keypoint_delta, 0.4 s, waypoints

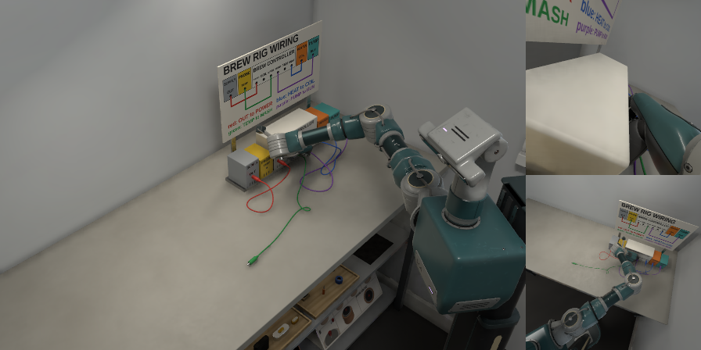R 108 1121 1549, 3 92 38, 70 -29 65, 2, tips 15 35 105, 18 59 108, 6 45 63, -10 43 56, -22 41 51. Base. Camera 1161, -1 62 79, 100 1 0

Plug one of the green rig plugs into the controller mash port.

R500501501493503493507497507t502491501i499508500m500498506r500499503l500499503 B500500500
